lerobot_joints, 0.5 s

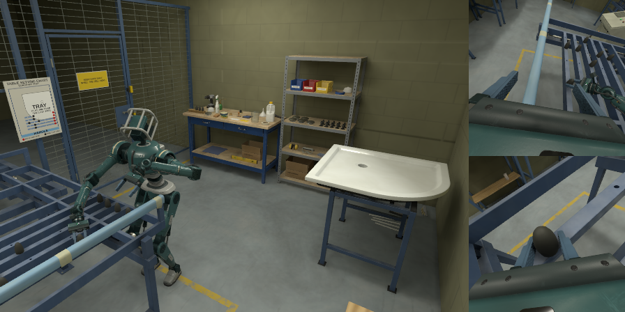R joints 66 5 -78 43 -84 28 -36, 681 65 20, 49 66 -57, 81 -59 0, 43. L joints 103 77 -81 130 -119 66 55, 493 278 319, 85 -9 -52, -10 -99 1, 110. Torso joints 390. Base. Camera 1512 1528 1141, -82 -43 -37, -46 89 0
{"right_j1.pos": 66.3, "right_j2.pos": 4.9, "right_j3.pos": -78.2, "right_j4.pos": 42.6, "right_j5.pos": -83.6, "right_j6.pos": 28.0, "right_j7.pos": -35.7, "right_grip.pos": 39, "left_j1.pos": 103.0, "left_j2.pos": 76.5, "left_j3.pos": -81.1, "left_j4.pos": 130.1, "left_j5.pos": -118.7, "left_j6.pos": 66.1, "left_j7.pos": 54.5, "left_grip.pos": 100, "t1.pos": 389.6, "forward.pos": 0.0, "left.pos": 0.0, "turn_left.pos": 0.0}

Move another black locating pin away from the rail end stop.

{"right_j1.pos": 66.2, "right_j2.pos": 5.0, "right_j3.pos": -77.9, "right_j4.pos": 42.5, "right_j5.pos": -83.3, "right_j6.pos": 28.2, "right_j7.pos": -36.2, "right_grip.pos": 27, "left_j1.pos": 103.0, "left_j2.pos": 76.5, "left_j3.pos": -81.1, "left_j4.pos": 130.1, "left_j5.pos": -118.7, "left_j6.pos": 66.1, "left_j7.pos": 54.5, "left_grip.pos": 100, "t1.pos": 389.6, "forward.pos": 0.0, "left.pos": 0.3, "turn_left.pos": 0.0}
